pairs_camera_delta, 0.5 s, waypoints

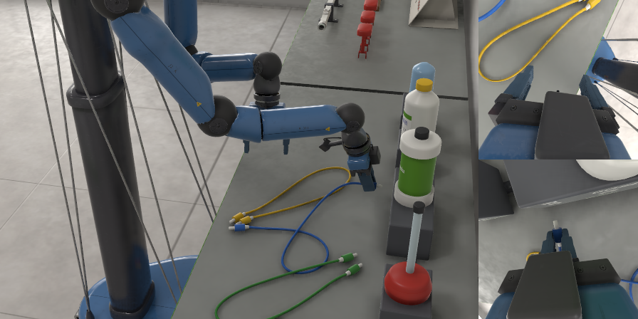R 337 62 1764, 33 72 61, -24 69 -69, 16. L 73 -30 1826, 0 95 32, -99 -4 12, 94. Base. Camera 1909, -3 -83 -56

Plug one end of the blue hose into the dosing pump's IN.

R: position x=+14 y=+6 z=-5 grip=-16 | L: position x=+1 y=-1 z=+0 rotation rx=-0.1 ry=-0.6 rz=-0.3 | base forward=+0 left=+0 turn_left=+0.0
